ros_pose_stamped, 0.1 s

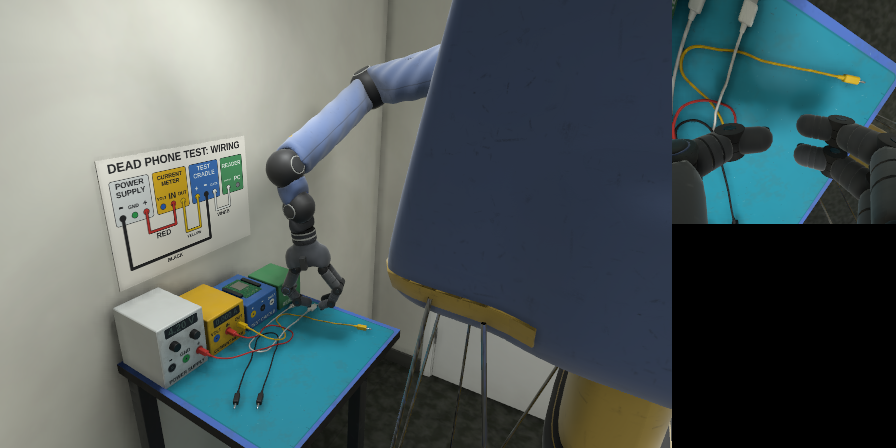R 490 -110 92, -14 -6 -99, -89 -42 16, 20, tips 0 -22 159, 15 20 160, -15 21 160. Camera -67 614 660, 53 -77 -35, -82 -57 1
pose: {position: {x: 0.4899, y: -0.1104, z: 0.0917}, orientation: {x: 0.842, y: -0.534, z: -0.045, w: 0.064}}
gripper: {position: 0.0200}
thumb: {thumb_x: 0.0000, thumb_y: -0.0220, thumb_z: 0.1586}
index: {index_x: 0.0152, index_y: 0.0204, index_z: 0.1602}
middle: {middle_x: -0.0152, middle_y: 0.0205, middle_z: 0.1603}

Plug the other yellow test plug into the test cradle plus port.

pose: {position: {x: 0.4806, y: -0.1239, z: 0.0904}, orientation: {x: 0.881, y: -0.467, z: -0.032, w: 0.063}}
gripper: {position: 0.0198}
thumb: {thumb_x: 0.0000, thumb_y: -0.0222, thumb_z: 0.1586}
index: {index_x: 0.0152, index_y: 0.0201, index_z: 0.1602}
middle: {middle_x: -0.0152, middle_y: 0.0206, middle_z: 0.1602}
